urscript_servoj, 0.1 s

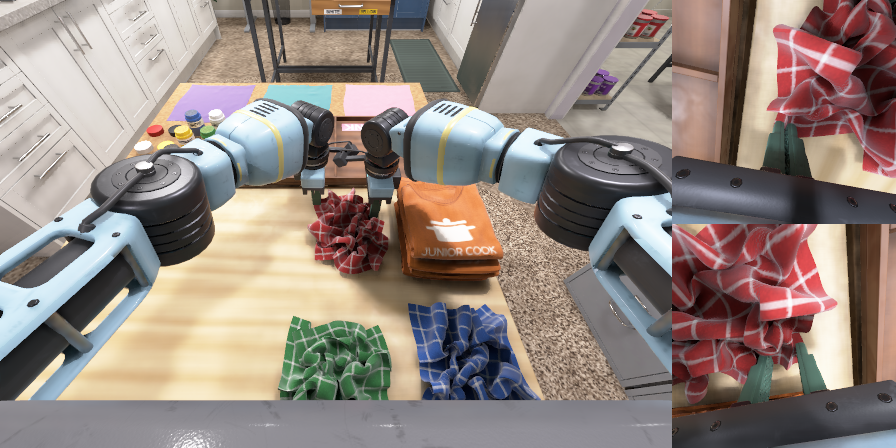R joints 112 10 -103 54 93 -74 -45, 630 -92 773, 0 0 -100, 100 0 0, 28. L joints 108 -5 -97 28 90 -77 -56, 658 48 773, 1 0 -100, -100 0 -1, 2. Torso joints 379. Base. Head 0 53. Camera 198 0 1273, 61 0 -80, 0 -100 0
servoj([1.9568, 0.1687, -1.8032, 0.9433, 1.6225, -1.2945, -0.7921]) # right
rq_move(189) # right
servoj([1.8922, -0.0931, -1.6939, 0.4889, 1.5753, -1.3521, -0.9781]) # left
rq_move(250) # left
set_torso([0.379])
set_base([0.000, 0.000, 0.0000])
set_head([-0.0002, 0.9209])

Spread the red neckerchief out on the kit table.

servoj([1.9538, 0.1651, -1.8035, 0.9348, 1.6223, -1.2928, -0.7967]) # right
servoj([1.8841, -0.1010, -1.6952, 0.4698, 1.5748, -1.3481, -0.9876]) # left
rq_move(255) # left
